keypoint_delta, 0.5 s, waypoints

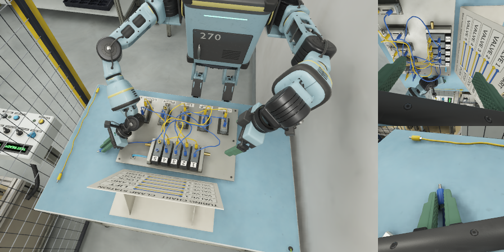R -388 902 417, -76 54 -37, -44 0 90, 11. L 149 570 306, -35 93 14, -40 -1 -92, 110. Base. Camera 911, 1 86 51, 100 -1 0

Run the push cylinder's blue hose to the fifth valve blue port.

R522292471561578552573578534 L500500499 B500500500
